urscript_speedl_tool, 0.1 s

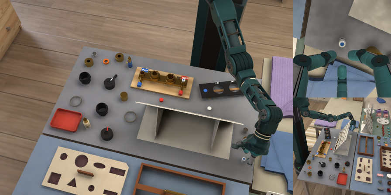R 393 1254 482, 0 100 0, 39 0 92, 26, tips 0 -21 152, 18 11 152, -18 11 152. Base. Camera 1321, -3 85 53, 100 3 0

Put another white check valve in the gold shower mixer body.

speedl(in_tool([0.022, -0.008, 0.024, 0.00, 0.00, 0.00]), a=5)
rq_move(212)
set_thumb([0.000, 0.000, 0.000])
set_index([0.000, 0.000, 0.000])
set_middle([0.000, 0.000, 0.000])
set_base([0.000, 0.000, 0.00])
